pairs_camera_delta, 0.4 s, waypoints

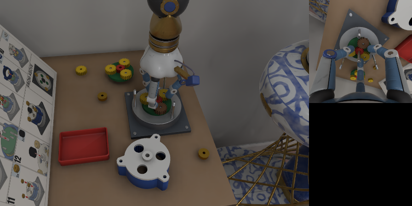R 9 -20 667, -6 65 75, -98 11 -17, 37, tips 0 -26 147, 24 14 147, -23 13 147. Base. Camera 565, 5 -66 -75

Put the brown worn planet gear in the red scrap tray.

position x=+5 y=+15 z=-12 rotation rx=+1.8 ry=-22.3 rz=-26.2 grip=-5 thumb thumb_x=+0 thumb_y=+2 thumb_z=+0 index index_x=-3 index_y=-2 index_z=+0 middle middle_x=+2 middle_y=+0 middle_z=+0 | base forward=+0 left=+0 turn_left=+0.0
